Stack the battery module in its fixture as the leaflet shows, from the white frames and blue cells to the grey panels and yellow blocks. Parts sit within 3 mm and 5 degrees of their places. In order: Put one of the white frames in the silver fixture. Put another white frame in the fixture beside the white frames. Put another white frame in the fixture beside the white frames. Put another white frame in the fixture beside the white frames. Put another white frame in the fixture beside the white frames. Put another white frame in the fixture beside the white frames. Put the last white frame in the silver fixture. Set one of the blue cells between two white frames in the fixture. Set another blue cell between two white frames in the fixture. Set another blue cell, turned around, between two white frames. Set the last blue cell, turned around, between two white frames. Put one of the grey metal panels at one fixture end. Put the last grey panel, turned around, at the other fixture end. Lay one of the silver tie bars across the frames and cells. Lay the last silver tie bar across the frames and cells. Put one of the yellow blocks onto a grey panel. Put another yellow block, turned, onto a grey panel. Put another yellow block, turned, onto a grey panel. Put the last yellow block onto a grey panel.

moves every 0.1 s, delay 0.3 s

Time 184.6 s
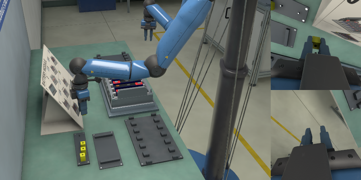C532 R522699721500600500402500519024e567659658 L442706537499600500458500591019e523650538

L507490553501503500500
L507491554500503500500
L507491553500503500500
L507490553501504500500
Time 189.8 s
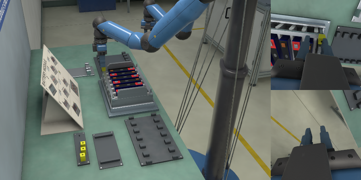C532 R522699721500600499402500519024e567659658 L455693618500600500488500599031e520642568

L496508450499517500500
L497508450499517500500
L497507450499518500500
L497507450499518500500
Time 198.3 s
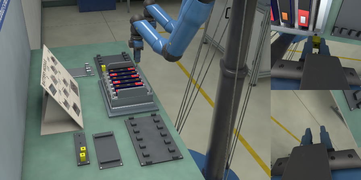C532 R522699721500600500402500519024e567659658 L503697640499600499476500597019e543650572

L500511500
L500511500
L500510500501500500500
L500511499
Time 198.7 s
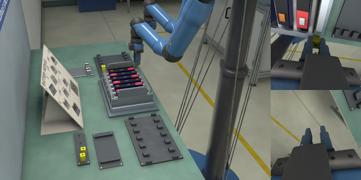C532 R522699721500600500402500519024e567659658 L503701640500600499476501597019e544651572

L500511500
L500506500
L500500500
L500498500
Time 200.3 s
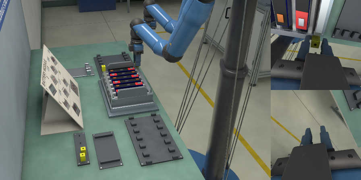C532 R522699721500600500402500519024e567659658 L503701640500600500476500597031e544651571

L496480487500503500500
L492478474500507500500
L487486462500511500500
L483496452500514500500
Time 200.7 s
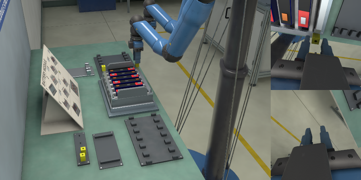C532 R522699721500600500402500519024e567659658 L502696639500600500476500597031e544651572

L482500448501515501500
L482500448501515502500
L482500448500515502500
L482500449500515502500
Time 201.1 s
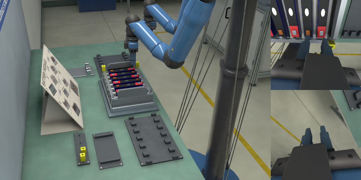C532 R522699721500600500402500519024e567659658 L495691618499600502497498600031e545656559

L482500449499515502500
L482501448499515502500
L481501448498515502500
L481500448498515502500
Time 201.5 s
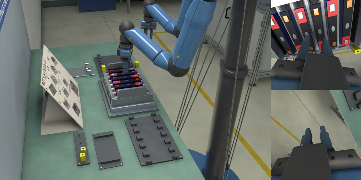C532 R522699721500600500402500519024e567659658 L487691595497600503520497598031e549658548

L481500448498515501500
L481501449498515501500
L482503449497515501500
L482504448497515500500
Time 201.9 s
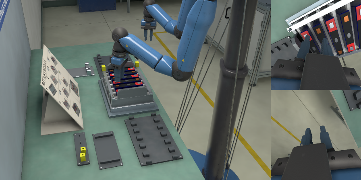C532 R522699721500600500402500519024e567659658 L479691575495600503539499592031e551659543

L481506448498515498500
L481509449498515497500
L481512449498514498500
L481513449499514499500
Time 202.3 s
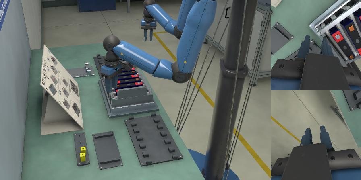C532 R522699721500600500402500519024e567659658 L471692553496600501560501580031e549659539

L482513450499515499500
L482513450499515500500
L481513450499514500500
L481513449499514500500
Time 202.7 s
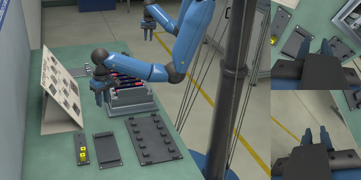C532 R522699721500600500402500519024e567659658 L463697530500600501576500565031e542658535

L481513449499515501500
L482514450499515501500
L483513452499514500500
L484512457499512500500
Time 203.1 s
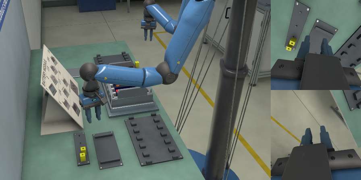C532 R522699721500600500402500519024e567659658 L455703508500600501588499547031e533654529

L488511470500509501500
L493509483500505501500
L497506493
L499502497
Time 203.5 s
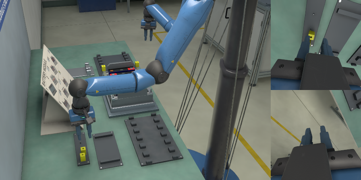C532 R522699721500600500402500519024e567659658 L447710488500600501596499527031e521647518

L500500499499500500500
hold
hold
hold
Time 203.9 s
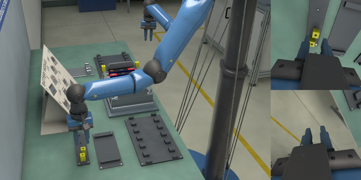C532 R522699721500600500402500519024e567659658 L447711485500600500597500525031e520646517

L500506500
L500513501
L500520501
L500525500
L500522500500499500500
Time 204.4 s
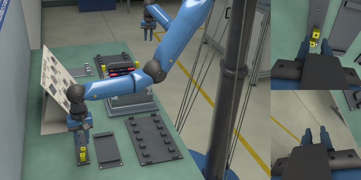C532 R522699721500600500402500519024e567659658 L447712485500600500597500525031e520646517

L500515500
L500507500
hold
hold
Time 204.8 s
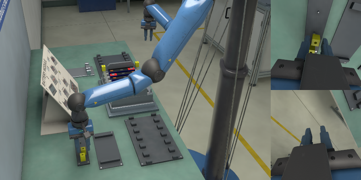C532 R522699721500600500402500519024e567659658 L447722486500600500597500526031e518645516

L501499500500500500479
hold
L500500500
hold
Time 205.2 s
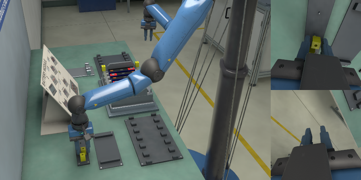C532 R522699721500600500402500519024e567659658 L446724486500600500597500526031e517645516

hold
hold
L500499500
L500493500
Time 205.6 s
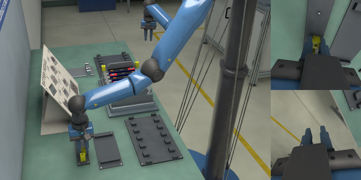C532 R522699721500600500402500519024e567659658 L446724486500600500597500526019e518645516

L501486502500499500500
L504477513500492500500
L509472527500484500500
L514476539500477500500
L517481546500472500500
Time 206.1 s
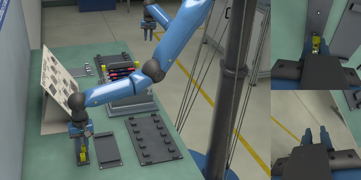C532 R522699721500600500402500519024e567659658 L447719487500600500596500529019e519646517

L517483549501471500500
L517484549501471499500
L516484548501470499500
L516484548501470500500
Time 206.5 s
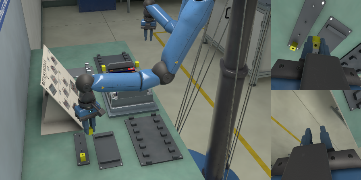C532 R522699721500600500402500519024e567659658 L454708507499600499576501565019e532654528

L517484549501470500500
L517483550501470500500
L517483549501470500500
L517484549501471501500
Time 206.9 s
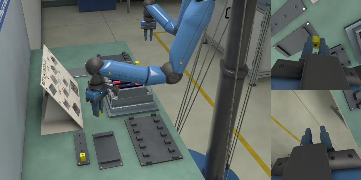C532 R522699721500600500402500519024e567659658 L460702525499600499544501590019e538657533

L516485547502472502500
L515487542502474502500
L511493530502481500500
L506500518501489499500
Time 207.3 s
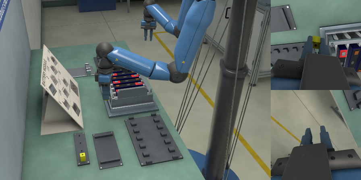C532 R522699721500600500402500519024e567659658 L468694547498600499501501600019e545658538

L502502509501494499500
L501501504
hold
hold
